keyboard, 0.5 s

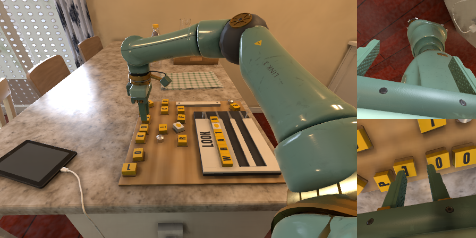R -119 347 510, -1 100 -1, -2 -1 -100, 33. L -295 92 -60, 0 100 0, 71 0 71, 110. Base. Head -45 36. Camera 406, 0 59 81, 100 0 0

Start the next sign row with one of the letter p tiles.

B 45 -26 0.1
